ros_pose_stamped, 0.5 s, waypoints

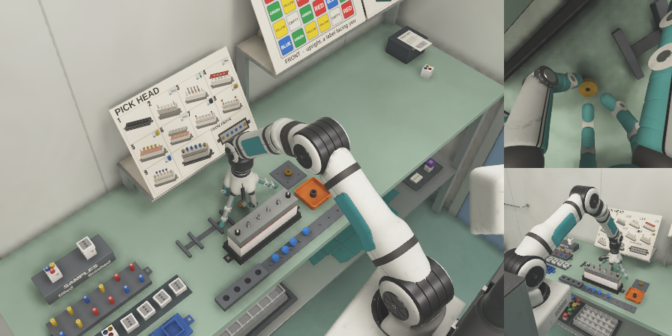R 661 -133 29, 0 0 -100, 99 -14 0, 36, tips 0 -26 146, 112 -36 130, 15 21 146, -15 21 146, -112 -36 130. Camera -5 597 1409, 41 -48 -78, -76 -65 0
pose: {position: {x: 0.6611, y: -0.1333, z: 0.0289}, orientation: {x: -0.754, y: -0.657, z: 0.000, w: 0.001}}
gripper: {position: 0.0356}
thumb: {thumb_x: 0.0000, thumb_y: -0.0259, thumb_z: 0.1465}
index: {index_x: 0.1115, index_y: -0.0362, index_z: 0.1305}
middle: {middle_x: 0.0148, middle_y: 0.0209, middle_z: 0.1465}
ring: {ring_x: -0.0151, ring_y: 0.0209, ring_z: 0.1462}
little: {little_x: -0.1116, little_y: -0.0363, little_z: 0.1304}

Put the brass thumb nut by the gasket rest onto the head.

pose: {position: {x: 0.6610, y: -0.1335, z: 0.0170}, orientation: {x: -0.754, y: -0.657, z: 0.000, w: 0.002}}
gripper: {position: 0.0238}
thumb: {thumb_x: 0.0000, thumb_y: -0.0184, thumb_z: 0.1465}
index: {index_x: 0.1125, index_y: -0.0365, index_z: 0.1301}
middle: {middle_x: 0.0106, middle_y: 0.0153, middle_z: 0.1466}
ring: {ring_x: -0.0115, ring_y: 0.0167, ring_z: 0.1463}
little: {little_x: -0.1130, little_y: -0.0370, little_z: 0.1289}
